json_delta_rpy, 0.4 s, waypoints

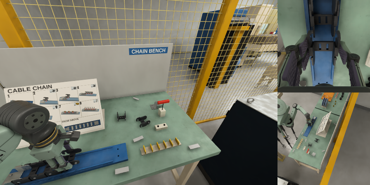R 532 163 81, 12 -1 -99, 99 -10 12, 55. Base. Head -20 31. Camera 240 -31 502, 80 -29 -52, -34 -94 0

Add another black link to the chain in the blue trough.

{"arm": {"position": {"x": 2.8, "y": -1.0, "z": -8.4}, "rotation": {"roll": 0.4, "pitch": -0.2, "yaw": 0.0}, "grip": 0.38}, "base": {"forward": 0.0, "left": -0.1, "turn_left": 0.0}}
